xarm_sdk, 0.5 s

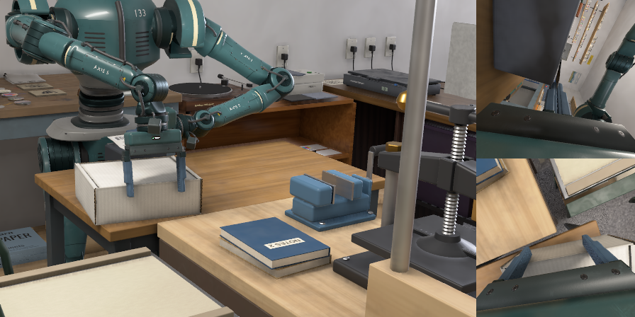R 651 -82 73, 22 0 -98, -4 -100 0, 100. L 244 -3 86, 12 -99 -5, 8 -4 100, 0. Base. Camera 2058 -592 561, -86 43 -27, 44 90 4
right.set_servo_cartesian([651.1, -82.2, 72.7, -179.7, -12.6, -2.6])
right.set_gripper_position(770)
left.set_servo_cartesian([244.1, -2.6, 85.6, 92.7, 4.4, 7.4])
left.set_gripper_position(0)
base.move(0.0, 0.0, 0.0)

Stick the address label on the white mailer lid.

right.set_servo_cartesian([651.1, -82.2, 72.3, -179.7, -12.6, -2.6])
left.set_servo_cartesian([249.5, -1.9, 101.6, 92.7, 13.6, 7.3])
